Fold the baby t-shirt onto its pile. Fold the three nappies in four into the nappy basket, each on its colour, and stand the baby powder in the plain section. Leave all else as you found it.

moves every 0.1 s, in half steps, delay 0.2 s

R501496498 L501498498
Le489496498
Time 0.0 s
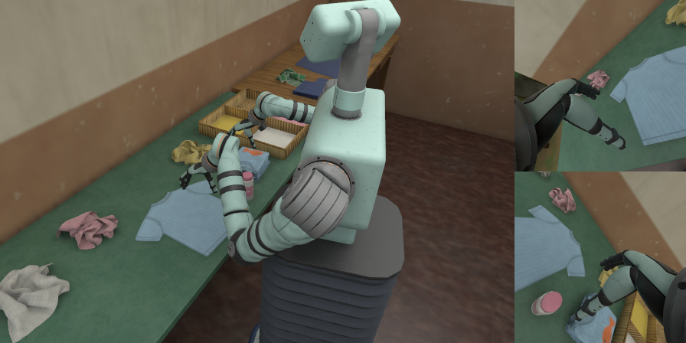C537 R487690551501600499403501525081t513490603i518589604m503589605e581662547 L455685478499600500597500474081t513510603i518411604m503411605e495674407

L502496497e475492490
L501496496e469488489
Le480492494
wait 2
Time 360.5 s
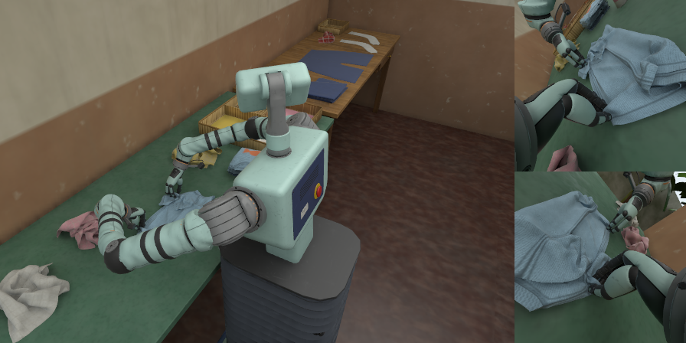C537 R418749543500600500437500422005t513529605i518548606m503546605e501685573 L395749495500600501461501408002t513470605i518455606m504455606e415689411

Rt500507500m500494500 Lt501494499i500503500m500502499
Rt500507500 Lt501491497i499506498m500503498
Rt500506498i500497499m500497498 Lt501486495i499510497m500505497
Rt501511496i500493498m501495497 Li499510497m501506497
Rt501517495i500489498m501493497
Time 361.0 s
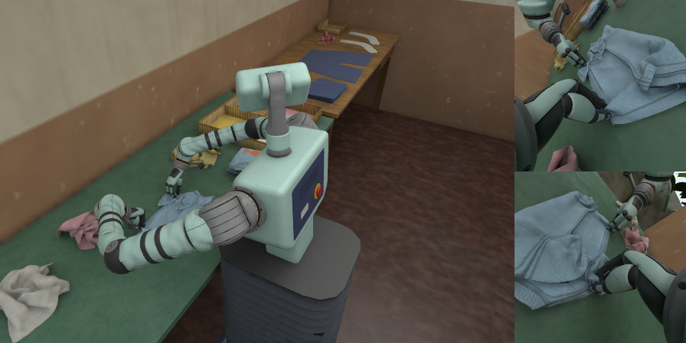C537 R418749543500600500438500422001t513532606i518549605m503542607e501685573 L395749495500600501461501408000t512468605i518455606m503456606e415689411

hold
hold
R504496501 L502496497
R506488499501500503500t502525491i498487494m501490495 L505486496501500503500t502479492i499513495m500509496
R507480497502500504500t503535484i497481490m502487492 L507476497501500506500t504470486i498519491m500512494
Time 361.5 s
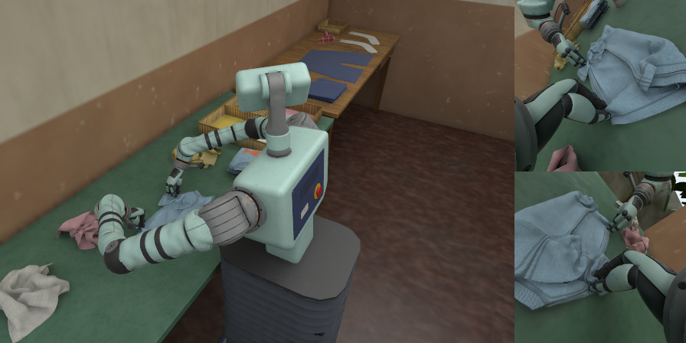C537 R419749543500600500437500422000t513532606i519545606m503542607e501685573 L395748495500600501461501408000t512468605i518456606m504457606e415689411

R511472495504498505500t504538482i497479489m502486492 L508470496503500507500t504467483i497521489m500513493
R512468493504498505500 L509468494504500505500t504467483
R512470493502500504500 L507468493502500504500
R509476497501500503500 L505474496502500504500i497521489
R507484497501500503500 L504482498
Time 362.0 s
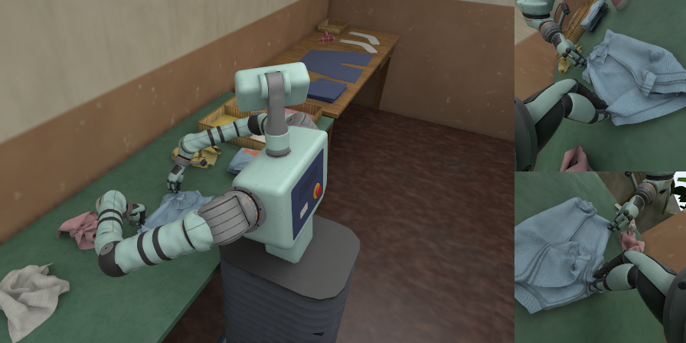C537 R420743542496600503438500422000t513533606i518545606m503542607e504682576 L396742494495600503461501408000t512466605i518457606m504458606e413686406

R504490498 L502490497
hold
hold
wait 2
R508482496502500501500 L508484496501500503500
R515466489502500504500 L514468490502500504500
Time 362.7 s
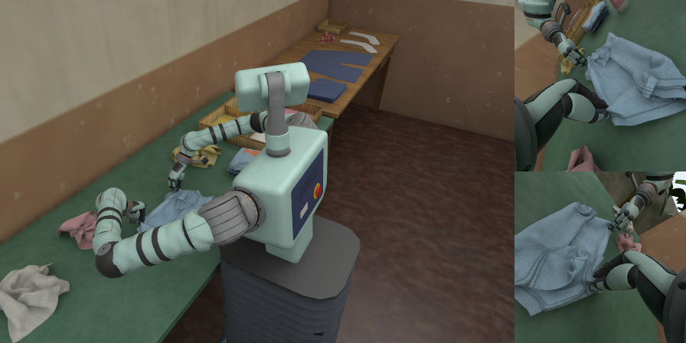C537 R421740542495600503438499422000t513533606i518545606m503542607e505680578 L396739494494600504461501408000t512466605i518457606m504458606e413684404

R524452483504500505500 L522454486504498505500
R529444479504500505500 L530446481504496505500
R534440479504500505500 L534442479504496505500
R536440479501500506500 L534442479504498505500
R537444477502500504500 L536444479502498504500
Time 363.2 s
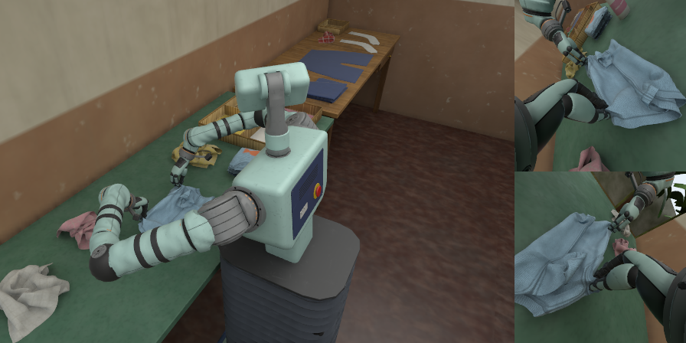C537 R425731539491599506438499422000t513533606i518545606m503542607e509675582 L401731491490599506462502407000t512466605i518457606m504458606e412680398

R537448477 L541444479
R539450478501498503500 L544446479502500501500
R543450476 L545448477502500501500
R544450474501500503500 L543450476502500501500
R544450474 L543450476501500503500
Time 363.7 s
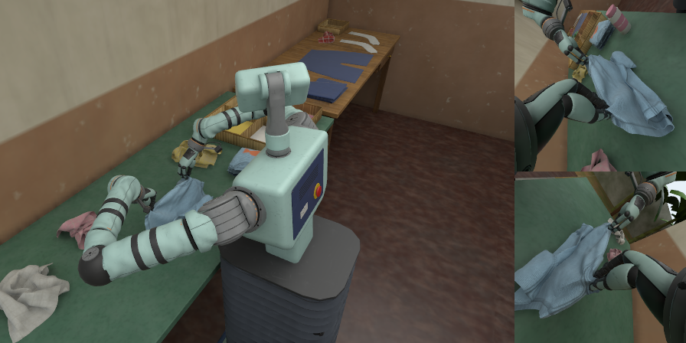C537 R435716533487599508438498422000t513533606i518545606m503542607e517666586 L411716486486599508464502407000t512466605i518457606m504458606e411671388

R545452473 L546450476
R548454472500500500500 L547452474500502500500
R548454472 L547454474
R545456473 L547456474
R536464479 L540466481
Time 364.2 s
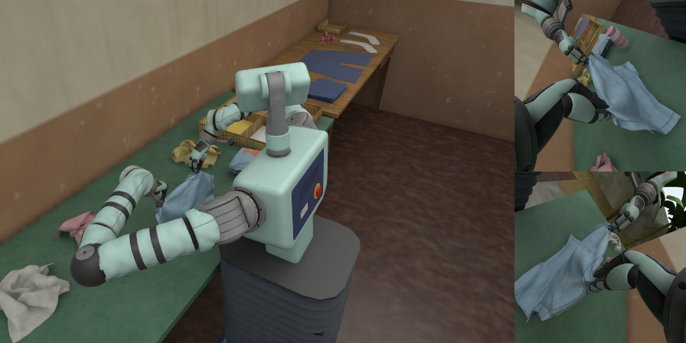C537 R447703526485599508438497422000t513533606i518545606m503542607e523657589 L423703479484598509464503407000t512466605i518457606m504458606e412662382

R526476486 L528476488
R513488495 L515488493
hold
hold
hold
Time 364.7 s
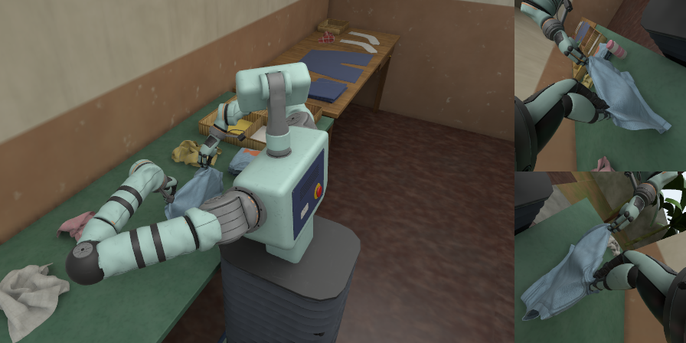C537 R456696522485599508438497422000t513533606i518545606m503542607e527651590 L432695475484598509463503407000t512466605i518457606m504458606e413656379

hold
R504496498
hold
hold
hold
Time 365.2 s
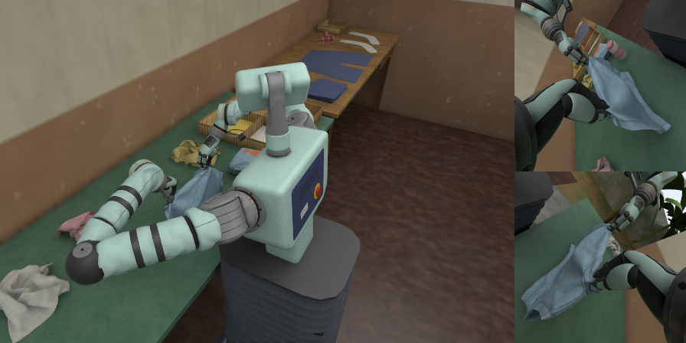C537 R456696522485599508438497422000t513533606i518545606m503542607e527651590 L431695475484598509463503407000t512466605i518457606m504458606e413656379

hold
hold
hold
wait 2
R501484498 L501484498
R501470498 L501470498
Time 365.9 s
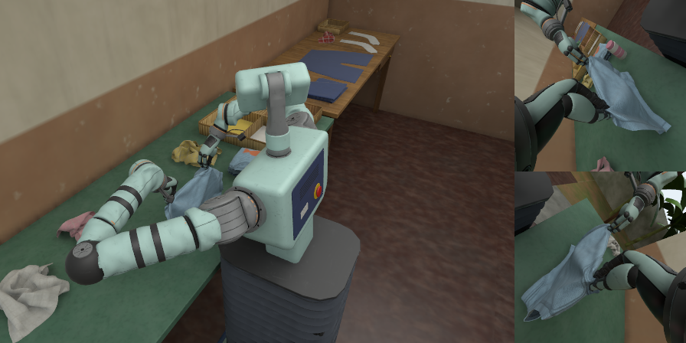C537 R456696522485599508438497422000t513533606i518545606m503542607e527651590 L431695475484598509463503407000t512466605i518457606m504458606e413656379

R503458499 L502458497
R503450499 L503448495500498500500
R501444498 L502444497
R499442497 L501446498
R499442497 L501448498
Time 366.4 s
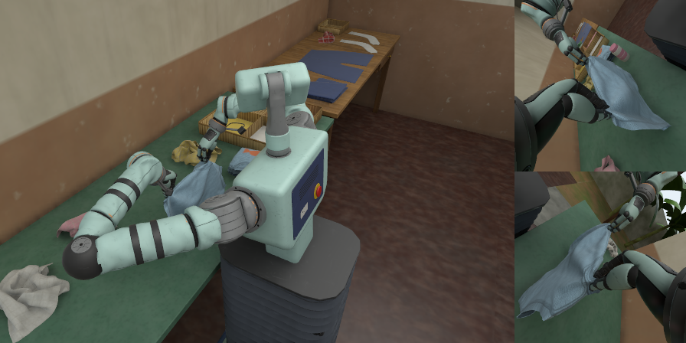C537 R456688522485599508438497422000t513533606i518545606m503542607e527646589 L431687475484598509464503407000t512466605i518457606m504458606e413651379

R500446500 L499450497
R502458501 L502458497
R502470501 L504470498
R503484499 L503484499
hold
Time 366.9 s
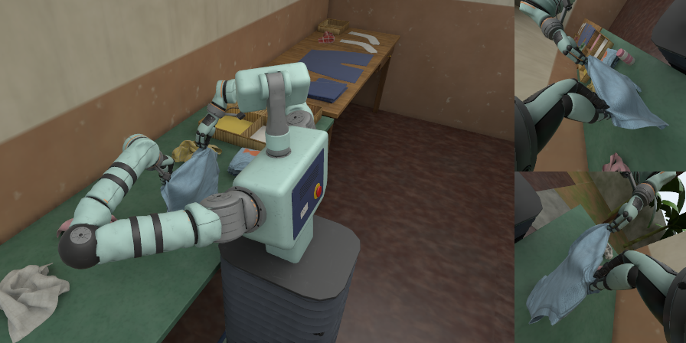C537 R455674522485599508438497422000t513533606i518545606m503542607e527639588 L431674474484598509464502407000t512466605i518457606m504458606e413643379

hold
hold
hold
hold
hold
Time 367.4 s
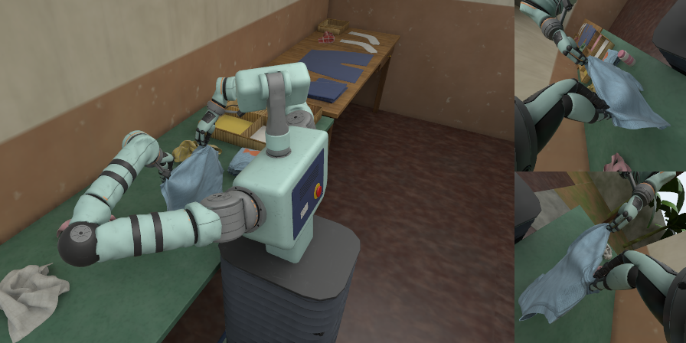C537 R455672522485599508438497422000t513533606i518545606m503542607e527638588 L431672474484598509464503407000t512466605i518457606m504458606e413642379

B494500500
B480500500
R508494496502500501500 B466500500
B457500500
B455500500
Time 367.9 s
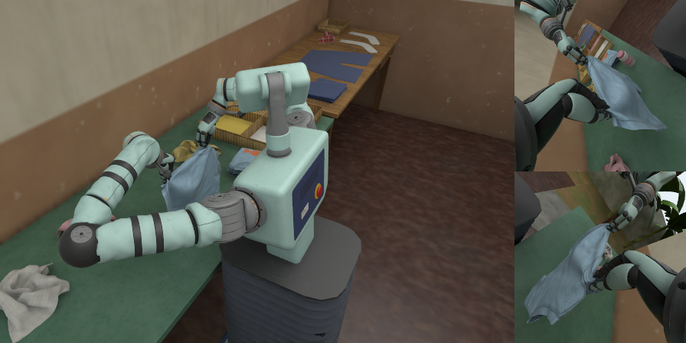C537 R457673521486599508438497422000t513533606i518545606m503542607e531638586 L433673474485599508464502407000t512466605i518457606m504458606e417642377

B462500500
B477500500
hold
hold
hold
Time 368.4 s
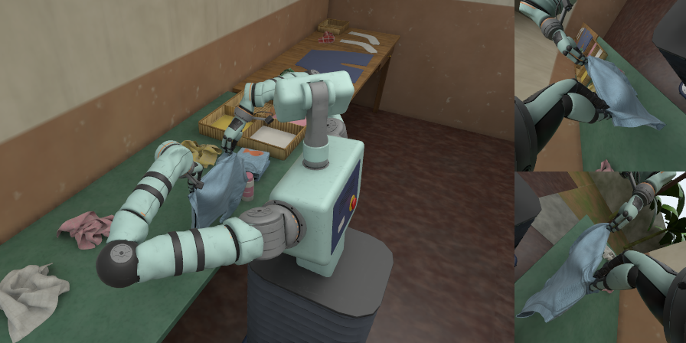C537 R479671509484598509438497422000t513533606i518545606m503542607e548638577 L455671462483598509464503407000t512466605i518457606m504458606e434642368

L505494496500500500500
L516490491
hold
hold
hold
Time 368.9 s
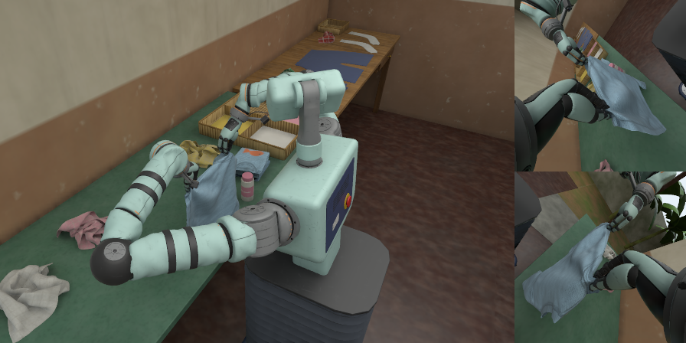C537 R476672511485599509438497422000t513533606i518545606m503542607e548638577 L452672463485598509464503407000t512466605i518457606m504458606e434642368

hold
hold
hold
hold
hold
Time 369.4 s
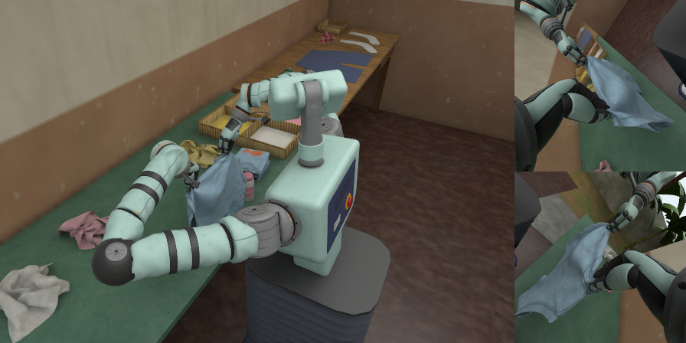C537 R476672511485599508438498422000t513533606i518545606m503542607e548638577 L452673464485598508464503407000t512466605i518457606m504458606e434642368

hold
hold
hold
hold
hold
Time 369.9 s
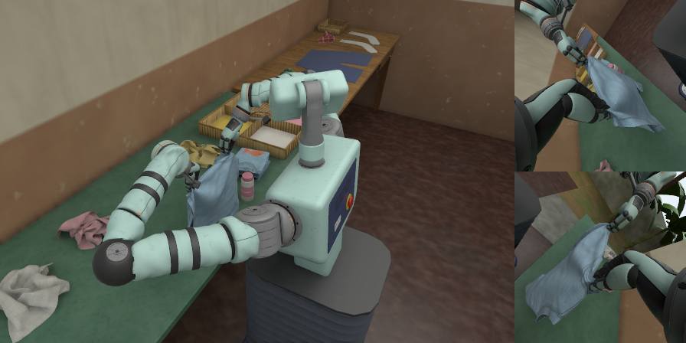C537 R476672511485599509438498422000t513533606i518545606m503542607e548638577 L452672463485598509464503407000t512466605i518457606m504458606e434642368

hold
hold
hold
hold
hold
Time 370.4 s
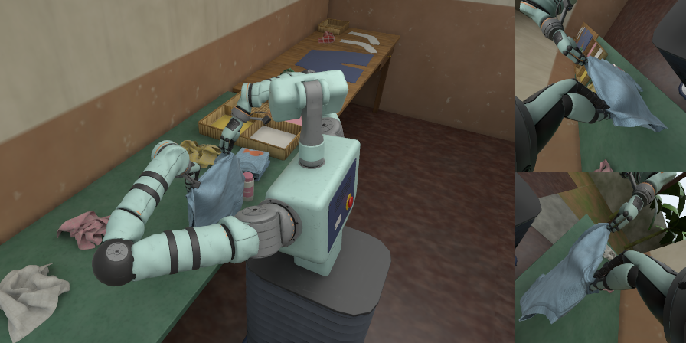C537 R476672511485599509438497422000t513533606i518545606m503542607e548638577 L453672463485598509464503407000t512466605i518457606m504458606e434642368

hold
hold
hold
hold
hold
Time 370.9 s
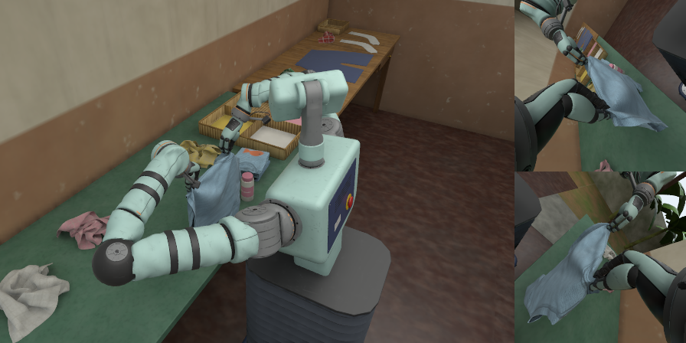C537 R476672511485599509438497422000t513533606i518545606m503542607e548638577 L453672463485598509464503407000t512466605i518457606m504458606e434642368

hold
hold
hold
hold
hold
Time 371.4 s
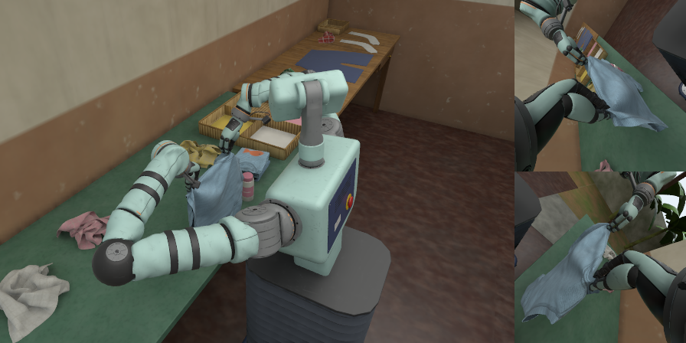C537 R476672511485599509438498422000t513533606i518545606m503542607e548638577 L453672463485598509464503407000t512466605i518457606m504458606e434642368

hold
hold
R491502506 L489502505
R479508513500498500500 L478508511
R469516517500496500500 L465514520
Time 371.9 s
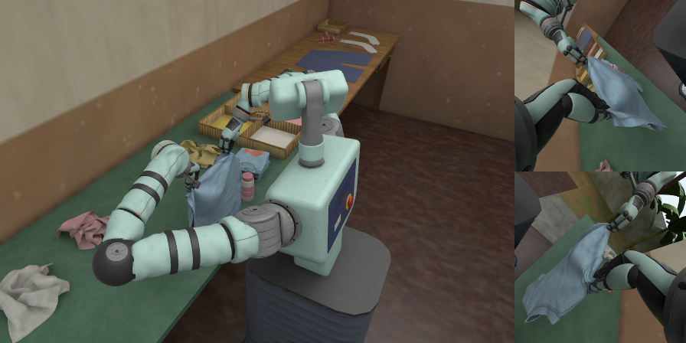C537 R476672511485599509438498422000t513533606i518545606m503542607e548638577 L453672463485598509464503407000t512466605i518457606m504458606e434642368

R461522522500494500500 L457520524
R460524523503496502500 L457526524502500504500
R463526523504498505500 L459528521503500507500
R465530520504500508500 L463530518504500508500
R464534517504500508500 L466536518504500508500
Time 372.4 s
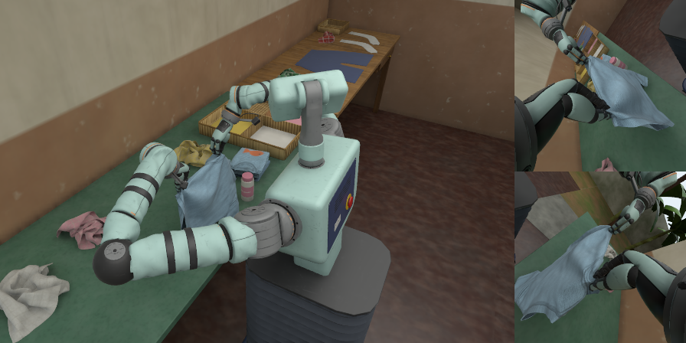C537 R467678516485599508441498420000t513533606i518545606m503542607e543643577 L442678469484598509464503407000t512466605i518457606m504458606e432648372

R466538518504500508500 L465540520504500508500
R466542521504502508500 L465542520504500508500
R465542520504502508500 L466542518504500508500
R466542518504500508500 L467540516504498508500
R466542518504500508500 L469540517506498509500
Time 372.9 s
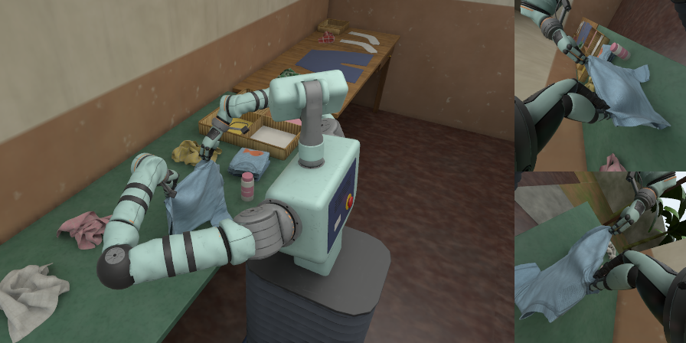C537 R456688522479597512441497419000t513533606i518545606m503542607e539651577 L432689474479597512463503407000t512466605i518457606m504458606e430656376

R466540518506500509500 L468540519505500511500
R466538521505500511500 L466538521505500511500
R466538521505500511500 L465536520505500511500
R468538519507500512500 L464538517505500511500
R469538517507500512500 L465540515507500512500
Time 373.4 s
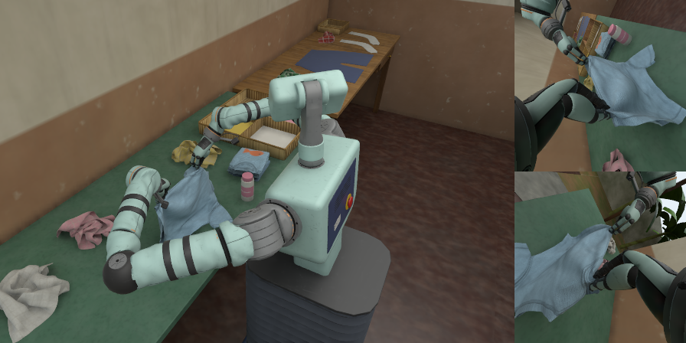C537 R446700528472595515441496419000t513533606i518545606m503542607e535661575 L422700480471594516463504407000t512466605i518457606m504458606e430665380

R469540517507500512500 L467540516507500512500
R469540517507502512500 L467538516507498512500
R467540516507502512500 L467540516507498512500
R464540517507500512500 L468540519507500512500
R466540518507500512500 L466538518507500512500
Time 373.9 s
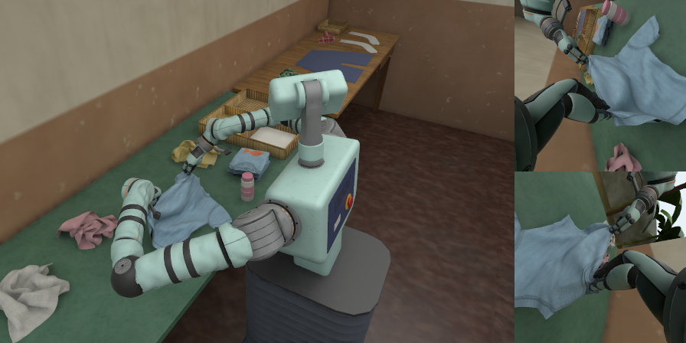C537 R436712533463591520442494419000t513533606i518545606m503542607e532670572 L411712485462590520463505407000t512466605i518457606m504458606e431674384

R467538516507500512500 L466538518507500512500
R467538516507500512500 L469538517507500512500m500512493
R466538518507500512500 L469538517507500512500
R466540518507500515500 L468540519508500513500
R469540517507502515500 L469540517508498513500
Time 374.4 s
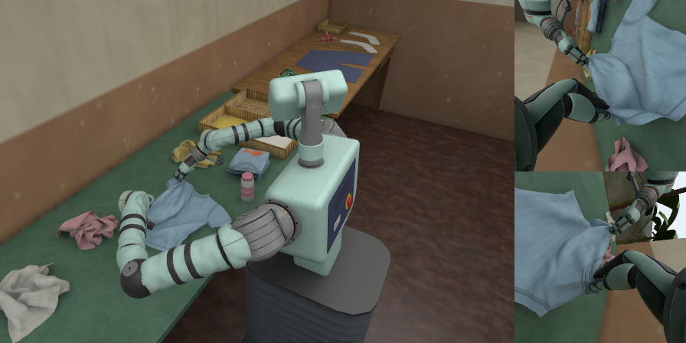C537 R426724538455586525442493419000t513533606i518545606m503542607e528679568 L401724490454585525462507408000t512466605i518457606m504458606e433683389

R475532515505502511500 L477530513505498511500
R485520511504500508500 L484518509503500507500
R494506505 L492506504502500504500
hold
L501496498
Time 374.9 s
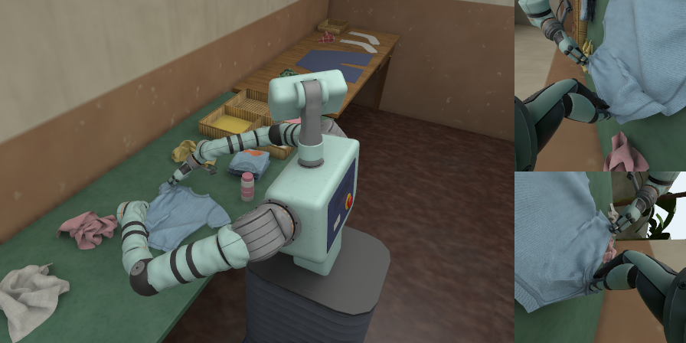C537 R418734543447579529443491418000t513533606i518545606m503542607e524686563 L393734495447579529462508408000t512466605i518457606m504459606e436689395

hold
hold
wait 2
R505502496 L502500501498500496500
R509508494499500497500 L499506502496500492500
R510512492 L495512504492500487500
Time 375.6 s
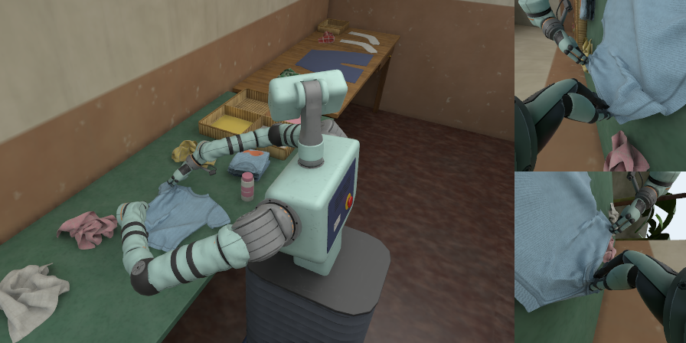C537 R417734543446579529443491418000t513533606i518545606m503542607e524686563 L393734495446579529462508408000t512466605i518457606m504459606e436689395

R513516492498500499500 L494516505490500483500
R513518492497500498500 L494516505491500482500
R510516492498500496500 L495514504491500482500
R509516494499500494500 L494512501491500482500
R509516494497502493500 L494514498490500483500
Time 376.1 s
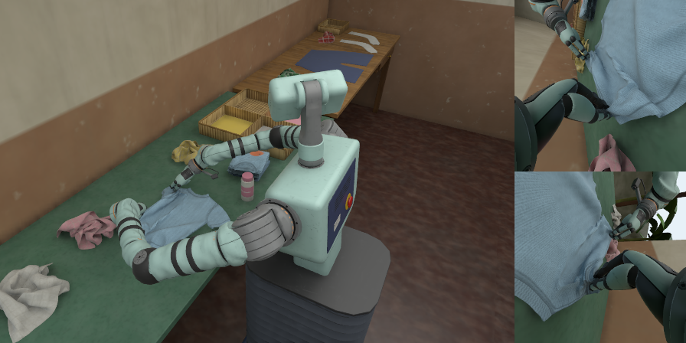C537 R420738541448580528443491418000t513533606i518545606m503542607e525688562 L391739496457587524462506408000t512466605i518457606m504458606e435688403

R507514493497500493500 L494516501488500482500
R506514495497500493500 L494516501489498480500
R507514497496500492500 L494514501491498482500
R508514496496500492500 L497514501490500483500
R507510497496500495500 L498510499492500487500
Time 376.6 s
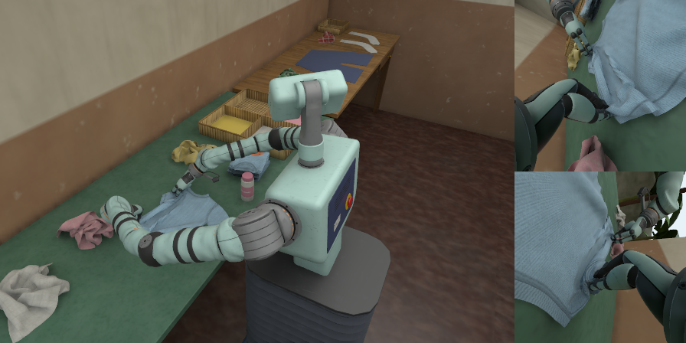C537 R421744540453585526442493419000t513533606i518545606m503542607e524689561 L389745497475596514464504407000t512466605i518457606m504458606e436686415

R506506499498500496500 L501504498494500491500
R504502498 L504500498
hold
hold
hold
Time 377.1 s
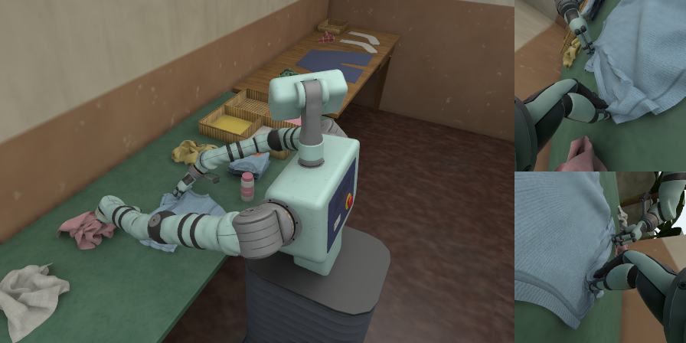C537 R422747540457587524442493419000t513533606i518545606m503542607e523690560 L389747497485598509463503407000t512466605i518457606m504458606e440682430

hold
Rt503532485i498482491m501488493 L505496496t504472486i497518491m500510494
Rt501514495i499495497m500501498 Lt502488494i499502498m499498497
Rt500492499i500512500m500514499 Lt501509499i499489500m499487500
Rt500485498i500514500m500516498 Lt501517500i499484499m499484500
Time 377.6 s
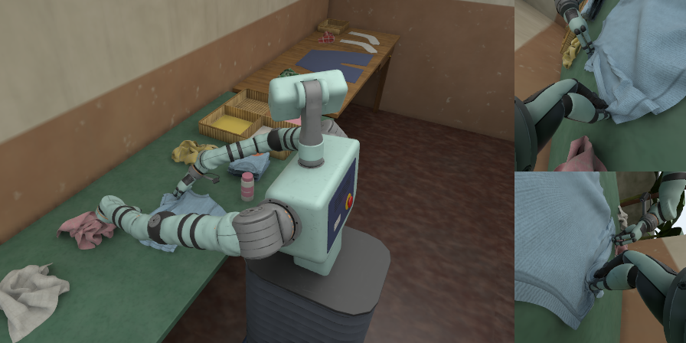C537 R422747540457587524442493419000t513533606i518545606m504542607e523690560 L389747497484598509464503407000t512466605i519457606m504458606e440682430

Rt500482498i500515499m500516498 Lt501520500i499484499m500486499
Ri500512499 Lt500513500m500490499
Rt500490499i500509499m500504500 Lt500505500i500496500m500495500
Rt500496500
Rt500500501 Lt500499500
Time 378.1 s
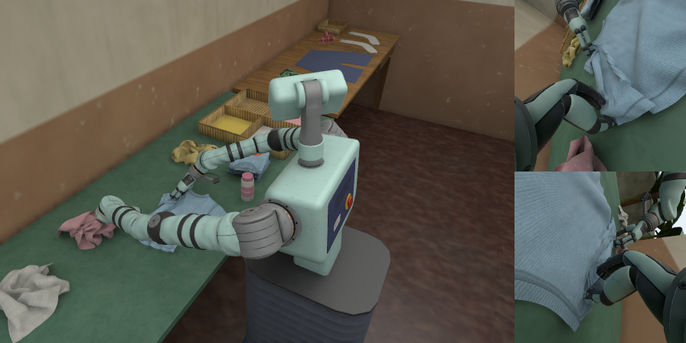C537 R422747540457587524442493419030t513518604i518562605m503561605e523690560 L389748497484598509464503407030t513483604i517439605m503440605e440682430

Rt500506500i500499500 Lt500499500m500501500
Rt501514498i500493500m500497499
Rt501521495i499487499m500494498
Rt501519495i499488498m500494498
Rt501509498i500493499
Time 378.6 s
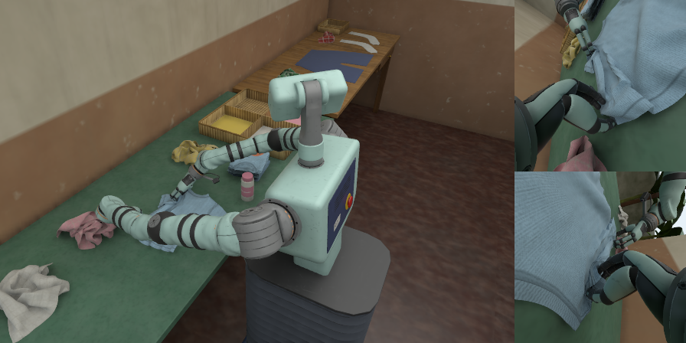C537 R422747540457587524442493419024t513524603i518562605m504560605e523690560 L389748497484598509464503407030t513482604i518439605m503439605e440682430

Rt500500501i500499500m500498500
Rt499494503i500502501m500499501
Rt499494503i500502501
Rt499495502
hold
Rt500497501i500501501
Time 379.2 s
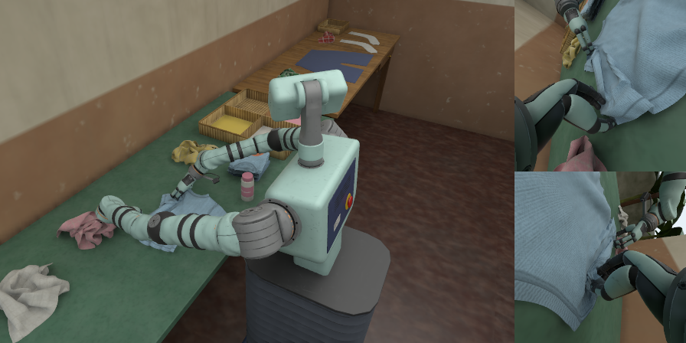C537 R422747540457587524442493419010t513532602i517555604m504555604e523690560 L389748497484598509464503407030t513482604i518439605m503440605e440682430

R502496497t500497501
Rm500500501
hold
Rm500499500
Rm500499500
R504486498498500499500 L505486496
R507472497498500496500 L506472495
